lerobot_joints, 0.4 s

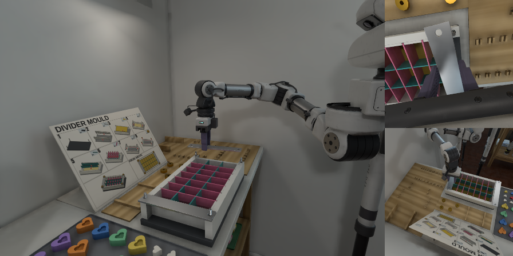R joints 61 107 -80 108 -71 94 44, 695 -33 126, 0 0 -100, 9 -100 0, 35. Torso joints 578. Base. Camera 401 711 397, 42 -88 -24, -91 -42 -3
{"j1.pos": 61.2, "j2.pos": 106.6, "j3.pos": -79.6, "j4.pos": 108.2, "j5.pos": -70.7, "j6.pos": 94.2, "j7.pos": 44.2, "grip.pos": 32, "t1.pos": 577.8, "forward.pos": 0.0, "left.pos": 0.0, "turn_left.pos": 0.0}

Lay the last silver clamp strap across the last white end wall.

{"j1.pos": 64.2, "j2.pos": 105.1, "j3.pos": -80.1, "j4.pos": 110.7, "j5.pos": -72.1, "j6.pos": 93.5, "j7.pos": 47.9, "grip.pos": 0, "t1.pos": 580.0, "forward.pos": 0.0, "left.pos": 0.0, "turn_left.pos": 0.0}
